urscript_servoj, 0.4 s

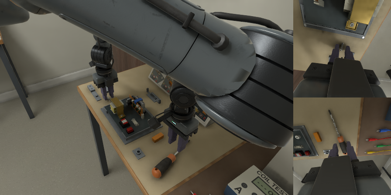R joints 55 52 -94 103 -62 -26 129, 363 -271 97, 0 0 -100, 9 -100 -1, 30. L joints 55 32 -109 95 -53 -32 57, 318 154 24, 0 0 -100, -100 0 0, 22. Torso joints 657. Base. Camera 47 -577 630, 43 65 -63, 84 -55 0
servoj([0.9683, 0.9114, -1.6382, 1.7894, -1.0868, -0.4588, 2.2579]) # right
rq_move(174) # right
servoj([0.9618, 0.5651, -1.8982, 1.6601, -0.9221, -0.5577, 0.9965]) # left
rq_move(196) # left
set_torso([0.657])
set_base([0.000, 0.000, 0.0000])

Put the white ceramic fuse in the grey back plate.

servoj([0.9499, 0.5509, -1.9007, 1.6339, -0.9069, -0.5561, 0.9835]) # left
